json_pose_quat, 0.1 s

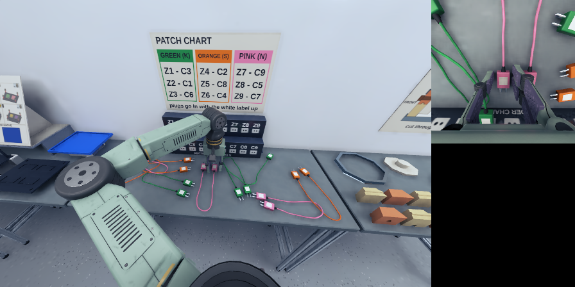R 658 162 869, 0 -1 -100, -22 98 -1, 36. Base. Camera 238 26 1359, 75 23 -62, 30 -95 0
{"arm": {"position": [0.658, 0.162, 0.869], "rotation": [0.002, 0.108, -0.994, 0.003], "gripper": 0.036}, "base": [0.000, 0.000, 0.000]}

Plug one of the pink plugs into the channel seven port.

{"arm": {"gripper": 0.000}}
